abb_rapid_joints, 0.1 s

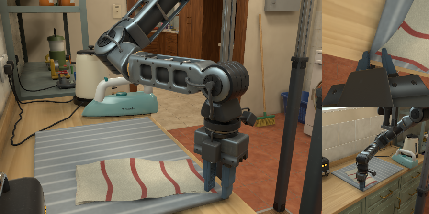R joints 4 50 -108 111 47 -90 85, 490 356 26, -1 0 -100, 47 -88 0, 30. Torso joints 484. Camera 794 808 370, -35 -89 -30, -93 37 0
MoveAbsJ [4.0,49.6,-108.1,111.0,46.6,-90.5,85.4], vmax, fine, tool0;
g_MoveTo 29.7;
Set_torso [483.7];

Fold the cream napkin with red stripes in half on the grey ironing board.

MoveAbsJ [3.7,49.4,-107.9,110.6,46.6,-90.4,85.4], vmax, fine, tool0;
g_MoveTo 29.6;
